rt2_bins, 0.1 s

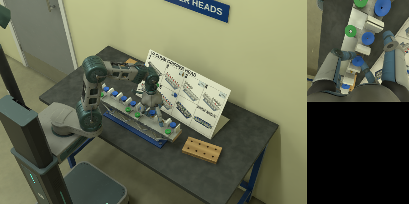R 379 -336 151, 0 0 -100, 91 -41 0, 22, tips 0 -20 156, 98 0 156, 0 21 156, -97 0 156. Base. Camera -648 -1170 1579, 55 44 -71, 60 -80 -3

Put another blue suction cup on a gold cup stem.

0 128 128 127 128 128 128 243 128 128 128 128 128 128 128 128 128 128 128 128 128 128 128
